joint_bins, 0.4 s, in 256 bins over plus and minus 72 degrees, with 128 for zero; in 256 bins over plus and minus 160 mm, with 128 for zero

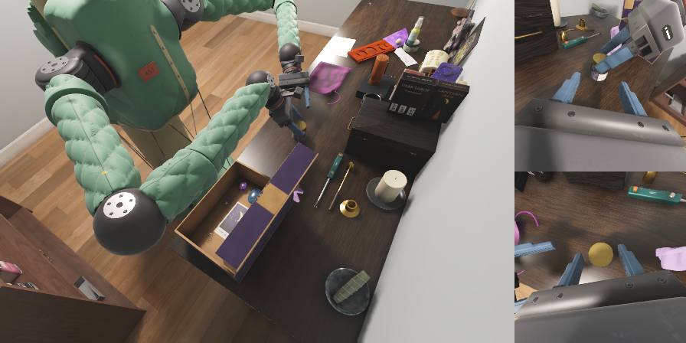R joints 93 26 -100 125 -126 70 78, 638 113 72, 48 30 -83, 50 -87 -3, 63. L joints 31 73 -46 139 -120 24 10, 591 186 76, 53 -76 -37, -82 -57 0, 70. Torso joints 531. Camera 895 -447 723, -36 42 -83, 84 53 -10

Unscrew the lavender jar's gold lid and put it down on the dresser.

128 128 137 126 144 136 148 145 129 127 128 128 128 129 128 162 124
